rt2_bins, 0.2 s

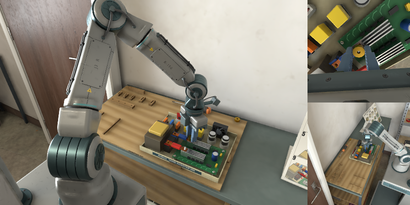R 463 -130 74, 0 1 -100, -51 -86 0, 24. Base. Camera -158 -390 702, 67 47 -57, 56 -83 -2

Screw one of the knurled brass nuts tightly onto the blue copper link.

0 128 128 128 128 128 128 168 128 128 128
